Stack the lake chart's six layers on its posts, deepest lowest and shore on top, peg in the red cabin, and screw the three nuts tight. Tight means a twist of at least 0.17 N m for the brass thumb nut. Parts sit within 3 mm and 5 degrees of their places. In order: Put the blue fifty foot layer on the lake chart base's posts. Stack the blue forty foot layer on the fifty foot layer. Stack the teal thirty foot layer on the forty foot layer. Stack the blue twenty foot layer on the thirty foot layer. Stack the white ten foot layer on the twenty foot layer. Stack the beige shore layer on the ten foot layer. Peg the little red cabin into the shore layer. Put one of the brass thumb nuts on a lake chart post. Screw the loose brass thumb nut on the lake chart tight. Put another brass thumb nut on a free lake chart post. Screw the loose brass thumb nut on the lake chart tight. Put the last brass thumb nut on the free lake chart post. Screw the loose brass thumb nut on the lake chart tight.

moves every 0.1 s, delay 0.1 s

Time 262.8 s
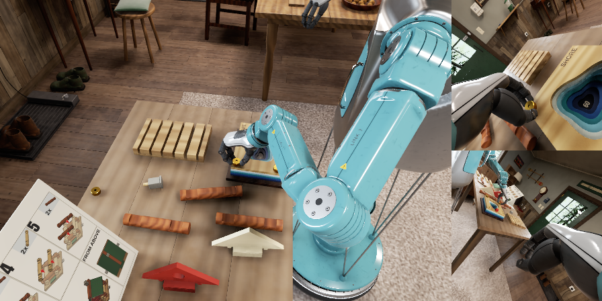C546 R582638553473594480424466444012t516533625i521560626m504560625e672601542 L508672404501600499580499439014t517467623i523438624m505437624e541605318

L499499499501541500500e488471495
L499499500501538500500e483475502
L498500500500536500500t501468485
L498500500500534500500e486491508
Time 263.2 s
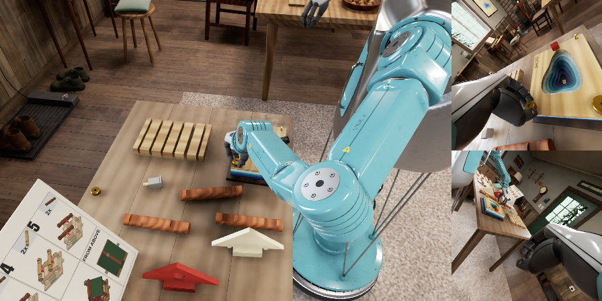C546 R582638553473594480424466445012t516533625i521560626m504560625e672601542 L508672404500600499530499405014t517467623i523437624m506437624e536596318

L498500500500534500500
L498500500500537500500
L498500500500544499500t500469486
L499500500500551499500
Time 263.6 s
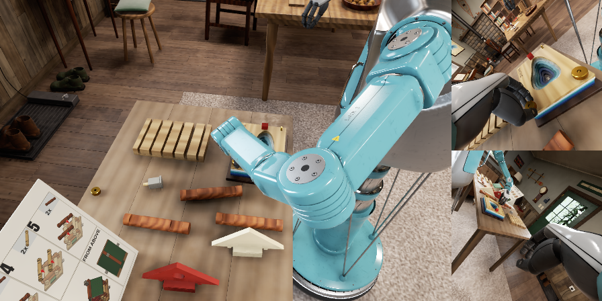C546 R583638553473594480424466444012t516533625i521560626m504560625e672601542 L508671404500600499477499403014t517467623i523437624m506437624e530597325

L499500500500555500500
L499500501500557500500
L500500501499558500500t500470487i498516495e475507545
L500500500499558500500
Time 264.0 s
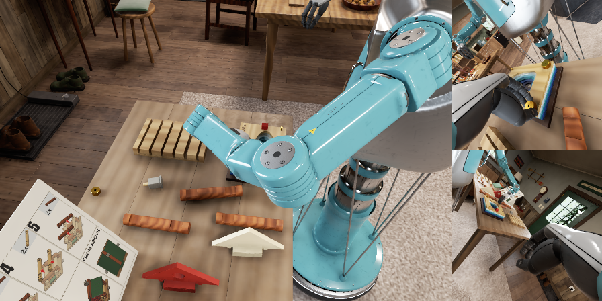C546 R582638553473594480424466444012t516533625i521560626m504560625e672601542 L508671404500600501413500450015t517467623i523437624m506437624e520602341

L500500500499558500500e480498544
L500500500499558500500t500471487i498514495m500515493
L500500500499558500500t500472488i498513495m500514494
L500500500499551500500t501473488i498512495e492496526
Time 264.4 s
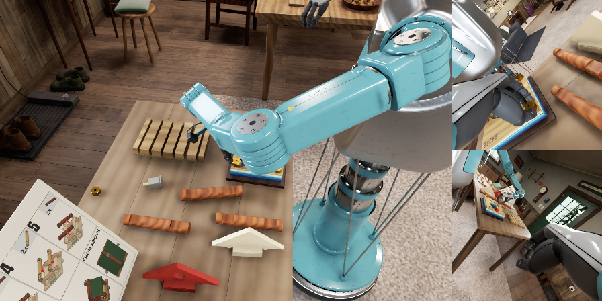C546 R582638553473594480424466444012t516533625i521560626m504560625e672601542 L507671404500600501406500534015t515467623i523438625m506437624e514602358

L500500500499529500500
Lt502474489
L500500500500501500500
hold
